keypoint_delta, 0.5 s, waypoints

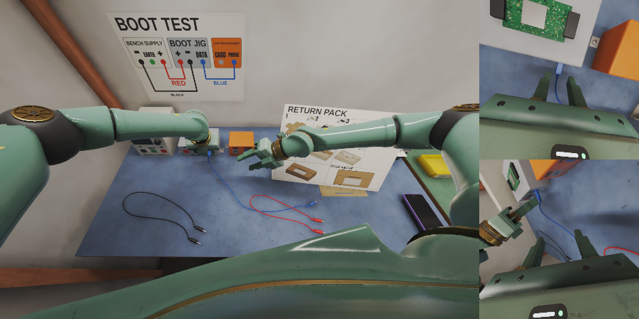R 25 485 324, -76 65 8, 64 76 -10, 58. L -130 528 405, 0 97 26, 100 0 1, 32. Base. Head -13 55. Camera 602, 0 82 57, 100 0 0

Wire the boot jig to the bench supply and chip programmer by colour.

R527480460543556526550520504 L493469465536488498538503505 B500500500
